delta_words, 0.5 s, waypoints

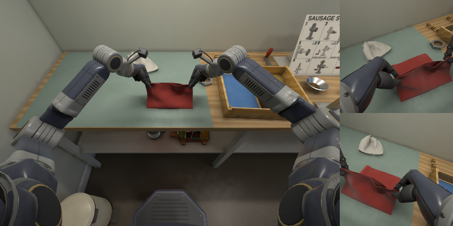R 95 468 484, -41 90 -12, 0 13 99, 0, tips 14 39 125, 16 52 126, 6 45 63, -10 43 56, -22 42 51. L -95 467 486, 41 90 -12, 0 -12 -99, 0, tips 14 -38 126, 17 -51 126, 6 -45 63, -10 -43 56, -22 -42 51. Base. Head 0 55. Camera 1430, 0 82 57, 100 0 0

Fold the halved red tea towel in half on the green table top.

R down 24 away 39 tipnear 7 tipright 1t505534483i507467481m500500500r500500500l501500500 L down 24 away 38 tipnear 7 tipleft 1 open 1t505463481i507533482m500500500r499500500l500500500 B500500500
